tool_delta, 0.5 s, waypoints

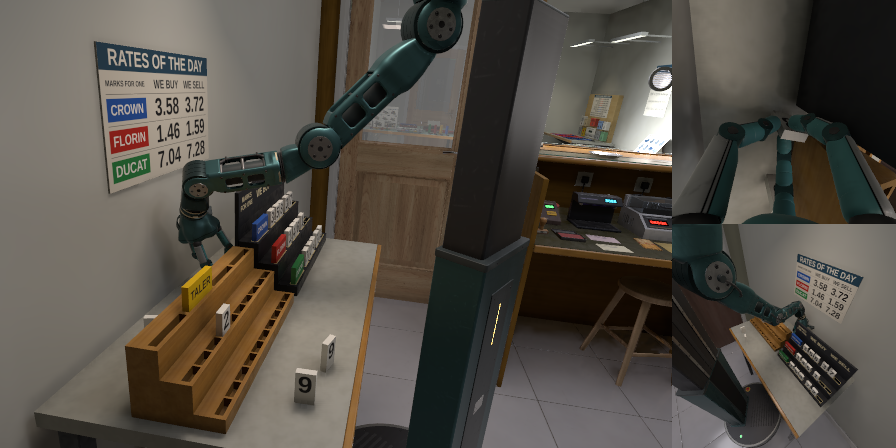R -258 449 954, 34 94 10, 83 -24 -51, 13, tips 0 -14 153, 13 8 153, -13 8 153. Base. Camera 503, 2 31 95, 100 -7 0

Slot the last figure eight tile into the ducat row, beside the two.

R509501480503498501487t500508495i490494494m511494493 B500500500
